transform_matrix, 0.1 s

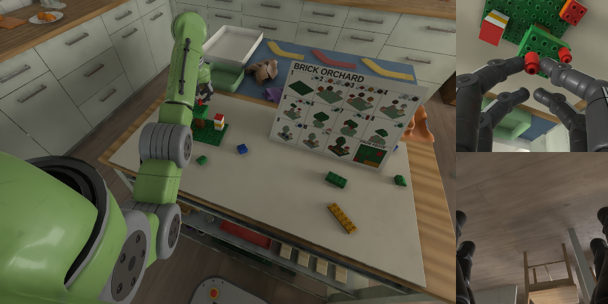R 157 -589 817, -6 -20 -98, 96 -27 0, 126, tips 18 -74 147, 18 74 147, -18 74 147, -18 -74 147. L 634 376 1038, 19 10 -98, -51 86 -1, 12, tips 18 14 146, 18 -15 146, -18 -10 146, -18 10 146. Base. Head 24 52. Camera 102 29 1512, 56 25 -79, 40 -92 0
right matrix: 0.267 0.962 -0.057 0.157 0.940 -0.273 -0.202 -0.589 -0.210 0.000 -0.978 0.817; gripper: 0.126; thumb: 0.018 -0.074 0.147; index: 0.018 0.074 0.147; middle: -0.018 0.074 0.147; ring: -0.018 -0.074 0.147
left matrix: -0.837 -0.512 0.191 0.634 -0.502 0.859 0.101 0.376 -0.216 -0.011 -0.976 1.038; gripper: 0.012; thumb: 0.018 0.014 0.146; index: 0.018 -0.015 0.146; middle: -0.018 -0.010 0.146; ring: -0.018 0.010 0.146
base: 0.000 0.000 0.000
head: 0.411 0.909

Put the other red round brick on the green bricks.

right matrix: 0.267 0.962 -0.057 0.157 0.941 -0.273 -0.202 -0.589 -0.210 0.000 -0.978 0.817
left matrix: -0.795 -0.578 0.182 0.628 -0.566 0.816 0.116 0.380 -0.216 -0.011 -0.976 1.015; gripper: 0.000; thumb: 0.018 0.011 0.146; index: 0.018 -0.010 0.145; ring: -0.018 0.009 0.146
head: 0.413 0.909
